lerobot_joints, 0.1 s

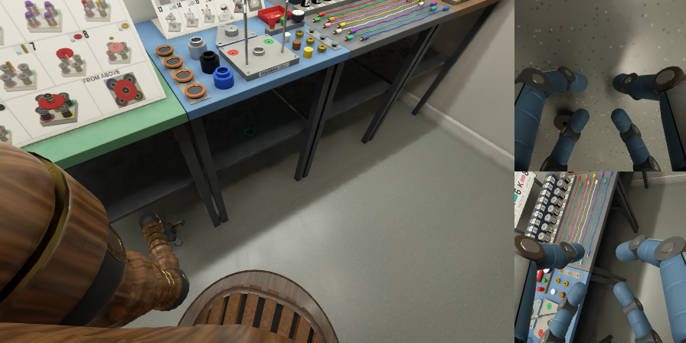R joints 51 116 -48 93 82 -95 -144, 743 -253 1279, 77 0 -64, -63 -19 -75, 60, tips 0 -40 179, 39 0 178, 0 40 179, -39 0 179. L joints 52 2 3 63 0 -65 36, 316 579 43, 0 0 -100, 2 -100 0, 50, tips 0 35 179, 35 0 179, 0 -35 179, -34 0 179. Torso joints 6. Base. Camera 102 22 1239, 54 18 -82, 31 -95 0
{"right_j1.pos": 51.4, "right_j2.pos": 116.0, "right_j3.pos": -47.9, "right_j4.pos": 92.9, "right_j5.pos": 81.7, "right_j6.pos": -94.9, "right_j7.pos": -144.1, "right_grip.pos": 30, "right_thumb_x.pos": 0.0, "right_thumb_y.pos": -39.6, "right_thumb_z.pos": 179.0, "right_index_x.pos": 39.4, "right_index_y.pos": 0.1, "right_index_z.pos": 178.4, "right_middle_x.pos": 0.0, "right_middle_y.pos": 39.6, "right_middle_z.pos": 178.7, "right_ring_x.pos": -39.3, "right_ring_y.pos": 0.1, "right_ring_z.pos": 178.5, "left_j1.pos": 52.5, "left_j2.pos": 1.7, "left_j3.pos": 2.8, "left_j4.pos": 63.4, "left_j5.pos": 0.0, "left_j6.pos": -65.2, "left_j7.pos": 35.9, "left_grip.pos": 26, "left_thumb_x.pos": 0.0, "left_thumb_y.pos": 34.7, "left_thumb_z.pos": 179.0, "left_index_x.pos": 34.8, "left_index_y.pos": 0.1, "left_index_z.pos": 178.9, "left_middle_x.pos": 0.1, "left_middle_y.pos": -34.7, "left_middle_z.pos": 179.0, "left_ring_x.pos": -34.4, "left_ring_y.pos": 0.1, "left_ring_z.pos": 178.7, "t1.pos": 5.6, "forward.pos": 0.0, "left.pos": 0.0, "turn_left.pos": 0.0}

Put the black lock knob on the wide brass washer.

{"right_j1.pos": 51.4, "right_j2.pos": 116.0, "right_j3.pos": -48.0, "right_j4.pos": 92.9, "right_j5.pos": 81.7, "right_j6.pos": -94.9, "right_j7.pos": -144.1, "right_grip.pos": 31, "right_thumb_x.pos": 0.0, "right_thumb_y.pos": -39.7, "right_thumb_z.pos": 179.0, "right_index_x.pos": 39.5, "right_index_y.pos": 0.1, "right_index_z.pos": 178.3, "right_middle_x.pos": 0.0, "right_middle_y.pos": 39.7, "right_middle_z.pos": 178.7, "right_ring_x.pos": -39.4, "right_ring_y.pos": 0.1, "right_ring_z.pos": 178.5, "left_j1.pos": 52.9, "left_j2.pos": 2.9, "left_j3.pos": 3.3, "left_j4.pos": 62.0, "left_j5.pos": -0.1, "left_j6.pos": -64.9, "left_j7.pos": 35.1, "left_grip.pos": 26, "left_thumb_x.pos": 0.0, "left_thumb_y.pos": 35.1, "left_thumb_z.pos": 179.0, "left_index_x.pos": 33.8, "left_index_y.pos": 0.1, "left_index_z.pos": 178.9, "left_middle_x.pos": 0.0, "left_middle_y.pos": -34.8, "left_middle_z.pos": 178.9, "left_ring_x.pos": -34.5, "left_ring_y.pos": 0.1, "left_ring_z.pos": 178.7, "t1.pos": 5.6, "forward.pos": 0.0, "left.pos": 0.0, "turn_left.pos": 0.0}
